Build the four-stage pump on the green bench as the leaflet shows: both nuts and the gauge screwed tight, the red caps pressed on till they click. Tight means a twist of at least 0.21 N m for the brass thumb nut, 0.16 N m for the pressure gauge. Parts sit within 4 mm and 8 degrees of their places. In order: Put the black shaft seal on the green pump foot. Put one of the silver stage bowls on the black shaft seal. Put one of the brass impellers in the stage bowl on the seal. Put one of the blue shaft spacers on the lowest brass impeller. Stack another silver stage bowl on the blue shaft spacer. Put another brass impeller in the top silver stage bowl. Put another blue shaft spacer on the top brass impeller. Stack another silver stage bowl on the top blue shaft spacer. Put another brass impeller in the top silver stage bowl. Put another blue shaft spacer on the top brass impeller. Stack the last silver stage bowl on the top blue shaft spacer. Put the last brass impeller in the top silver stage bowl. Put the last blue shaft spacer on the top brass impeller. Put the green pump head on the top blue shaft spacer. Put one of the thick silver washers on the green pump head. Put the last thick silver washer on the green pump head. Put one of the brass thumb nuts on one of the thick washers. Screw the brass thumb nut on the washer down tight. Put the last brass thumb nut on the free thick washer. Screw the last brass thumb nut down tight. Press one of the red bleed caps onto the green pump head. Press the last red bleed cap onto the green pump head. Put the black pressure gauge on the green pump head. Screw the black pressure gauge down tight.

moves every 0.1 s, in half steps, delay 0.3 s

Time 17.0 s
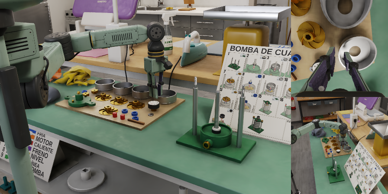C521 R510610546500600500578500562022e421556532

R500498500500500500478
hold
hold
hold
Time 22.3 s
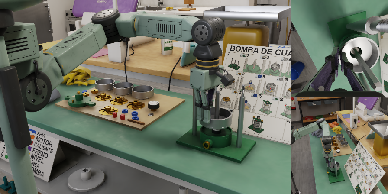C521 R543596456500600500578500562004e471536510

R507522499
R506520498
R502518499
R500514500
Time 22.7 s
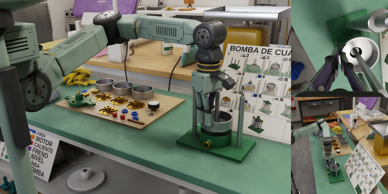C521 R544599456500600500578500562004e472537510

R500510500
hold
hold
R502506499498502501514
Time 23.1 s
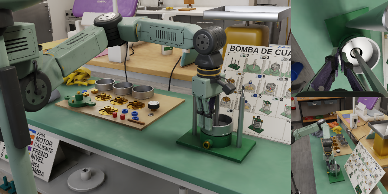C521 R545602456501600500578499563004e472539510

R502506499498502501510
hold
hold
hold
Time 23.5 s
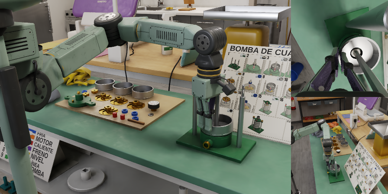C521 R545602456500600500578500562006e473539510

hold
R500472500
R500440500
R500412500
R502394499
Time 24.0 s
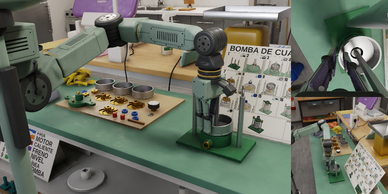C521 R545603456500600500579500562016e473540510

R502388499
R500386500500500500526
R495400507500502500500
R490418519500508500500
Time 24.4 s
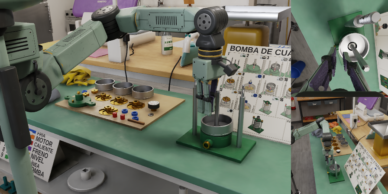C521 R545586456500600500579500562016e471532508

R476452545501520502500
R460482570501530502500
R450500579500536500500
R444506581500538500500
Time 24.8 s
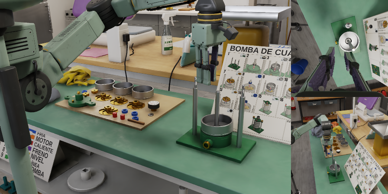C521 R544564457500600500580500560028e469523505

R445510583500538500500
R449514582501538502500
R451522578501536502500
R451528572500538503500e436526533
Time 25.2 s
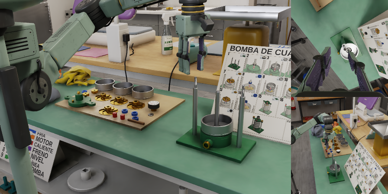C521 R534562473501600500592499538042e457526514

R449536572500538503500e429518528
R450542573501536502500e428520524
R453544573500536500500e425512518
R454544575500538500500e431518515
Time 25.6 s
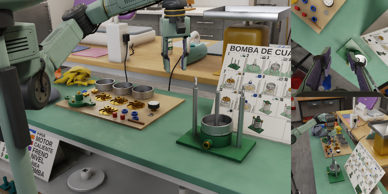C521 R523566490501600500599499511042e443533523

R456542574500538500500e438526514
R456544574501538502500e437514507
R454544572501538502500e437512504
R452544569500538500500e442528506
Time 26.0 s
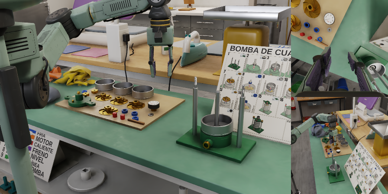C521 R514574504500600500599500487042e427537527

R452546569500538500500
R454548572500538500500e448524501
R457546572501536502500e451506495
R456546571503536500500e456514496
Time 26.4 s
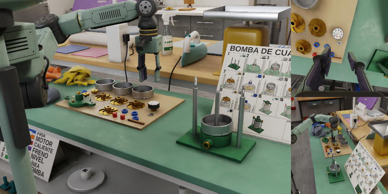C521 R502585521500600499590500456042e414542529

R462548560502532499500
R470552545500526500500
R484548524501514502500
R494544508
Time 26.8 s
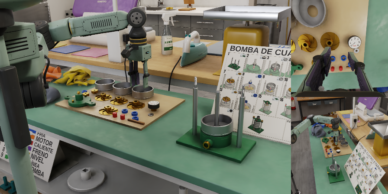C521 R493595536500600500575500433042e403546529

R498526501
R500510500
hold
hold
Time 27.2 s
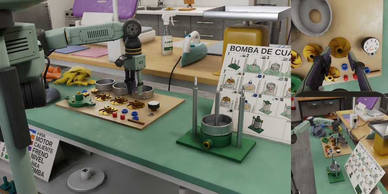C521 R488606543500600500566500425042e400553529

R499516498
R500534497
R502536499
R500524500
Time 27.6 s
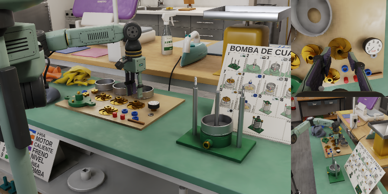C521 R488607543500600500566500425042e400553529

R500512500
hold
hold
R500500500499500498473
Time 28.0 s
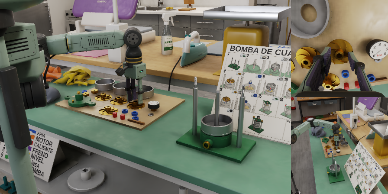C521 R488614542500600500566500425042e399556529

hold
R500500500500500500500
hold
hold
hold
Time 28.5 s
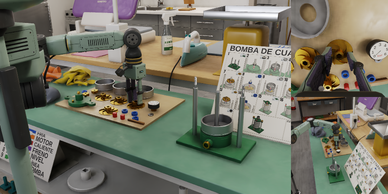C521 R488614542500600500566499425034e399557529

hold
hold
hold
hold
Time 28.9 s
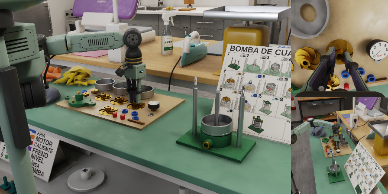C521 R489614542500600500566500425021e399557529

R502476499
R502454499
R502446499
R499452498
R499470498
hold
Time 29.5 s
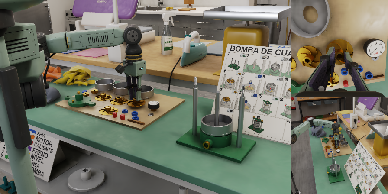C521 R489609542500600500566500425021e399554529

hold
hold
R505474493
R512450484
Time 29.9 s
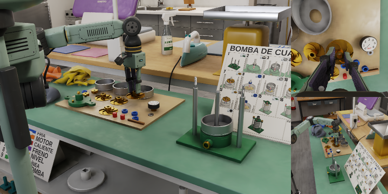C521 R489603542500600500566500425021e400551529

R529438464500498500500
R546438446500494500500
R557442434500494500500
R561442430500494500500
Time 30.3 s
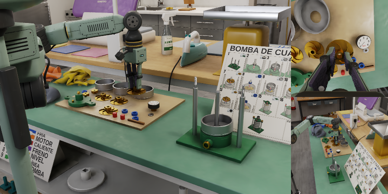C521 R490596540500600500566500425021e401548528

R560442432500492500500
R557438431500492500500
R556436430499494498500
R557436429499494498500
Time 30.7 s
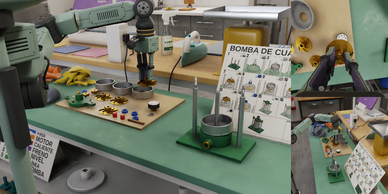C521 R503583526500600500570500428021e412540528

R557442429500494500500
R560450429500494500500
R561458427500494500500
R562464425500494500500
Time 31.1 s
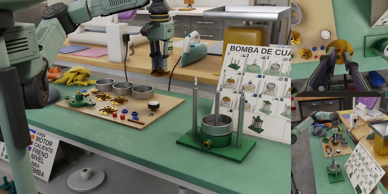C521 R515570510500600500574500432021e426531525

R565476422499494498500
R569484415500494497500
R568490411502494499500e582494460
R562494413500494500500e582508463
